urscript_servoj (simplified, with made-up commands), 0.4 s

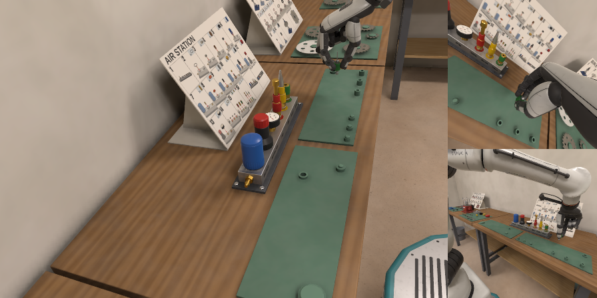R joints 43 3 98 13 64 -73, 536 -299 103, -1 0 -100, 100 1 -1, 9, tips 22 51 176, 34 80 177, 9 83 178, -15 60 80, -31 60 73. Torso joints 249. Base. Camera 396 801 598, 38 -72 -58, -92 -37 -13
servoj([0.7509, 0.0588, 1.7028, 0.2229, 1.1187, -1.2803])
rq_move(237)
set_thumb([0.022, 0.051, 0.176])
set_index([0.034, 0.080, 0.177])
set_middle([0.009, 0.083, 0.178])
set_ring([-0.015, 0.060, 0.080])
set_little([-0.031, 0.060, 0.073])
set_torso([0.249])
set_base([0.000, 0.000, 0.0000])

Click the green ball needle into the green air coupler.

servoj([0.5511, 0.0860, 1.6091, 0.1227, 1.0773, -1.0194])
rq_move(255)
set_thumb([0.023, 0.064, 0.172])
set_index([0.033, 0.074, 0.175])
set_middle([0.008, 0.076, 0.175])
set_ring([-0.015, 0.060, 0.079])
set_base([0.000, 0.000, 0.0001])
